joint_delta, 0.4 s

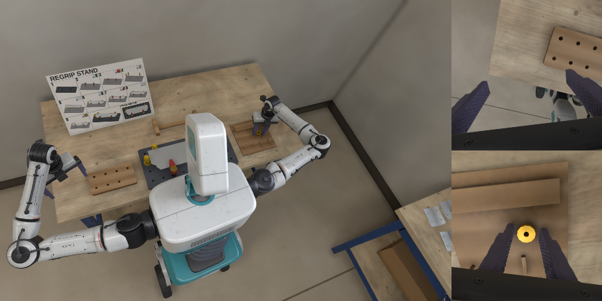R joints 101 83 -111 96 -90 79 -150, 398 -500 5, 0 0 -100, -29 -96 0, 43. L joints 60 81 -35 113 96 -114 52, 354 422 169, 1 0 -100, 35 -94 0, 128. Torso joints 360. Base. Camera -234 197 1328, 39 -32 -87, -40 -90 15

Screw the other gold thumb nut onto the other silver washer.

R499495501495502500501494 B500500500
